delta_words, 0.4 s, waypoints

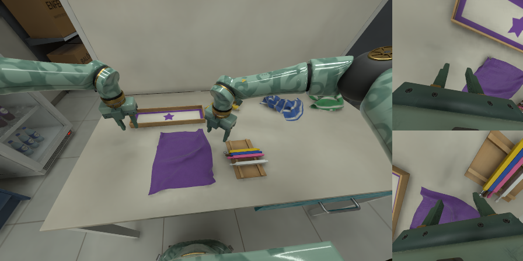R 90 435 362, 1 100 1, 76 0 -65, 70. L -274 398 375, 0 100 1, 97 0 23, 39. Base. Head -6 49. Camera 1309, 0 75 66, 100 0 0

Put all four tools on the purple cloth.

R right 25 up 5 near 37 cw 20 open 4 L left 21 up 9 near 9 ccw 2 B500500500
